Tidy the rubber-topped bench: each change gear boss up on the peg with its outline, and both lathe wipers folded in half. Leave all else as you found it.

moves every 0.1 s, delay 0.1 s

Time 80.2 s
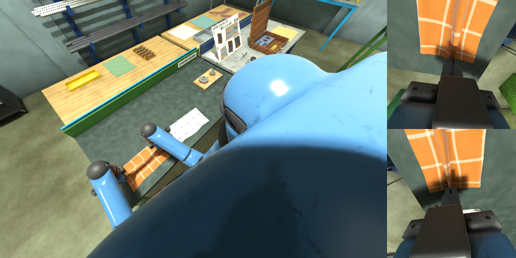C560 R449690327499600502426498567002e518651289 L408690281498600501574502433007e449651215

R507512493498500499500 L507513493499500498500
R505511494499500499500 L506511495499500498500
R503510496499500499500 L504509496
R502509497 L503508497
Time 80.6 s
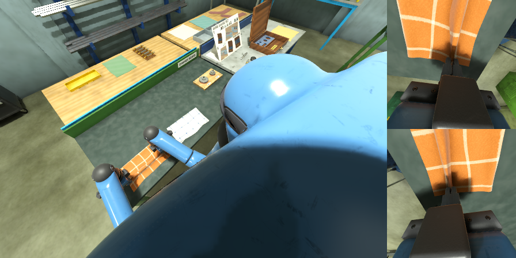C560 R452696324501600499426502567002e520652288 L411696278502600498574498433007e451652212

R502507498 L502507498
R502505498 L502505498
hold
R501500500
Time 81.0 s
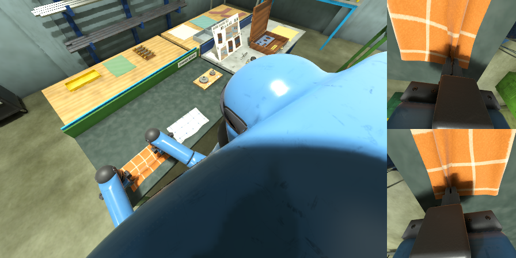C560 R453699322502600498426502567002e522652287 L412699276502600498574497433007e452652210

L500500500
R500500500
hold
R500499500500500499540 L500499500499500500540
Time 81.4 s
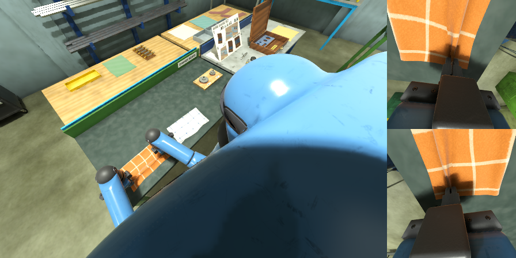C560 R453699322502600498426502567002e522652287 L412699276502600498574497433007e452652210

R500497500500500499540
R500497500500500500540 L500499500
R500498500500500500540 L500499500
R500499500500500500529
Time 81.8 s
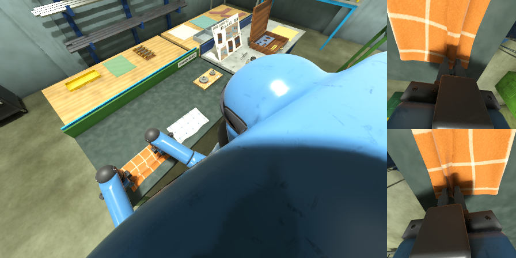C560 R453698322502600498426503567024e522652287 L412699276502600497574497433025e452652210

hold
hold
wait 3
R500501500 L500501500
R500502499 L501502500
